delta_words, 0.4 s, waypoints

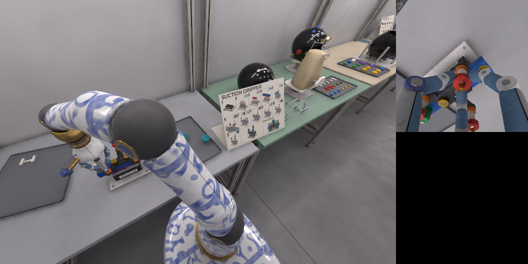R -367 509 294, 0 100 0, -76 0 65, 23, tips 0 -19 146, 17 10 146, -16 9 146. Base. Head -30 47. Camera 657, 0 73 68, 100 0 0

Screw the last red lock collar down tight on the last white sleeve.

R up 1 away 1 cw 50 close 15t500507497i490495495m508494496 B500500500
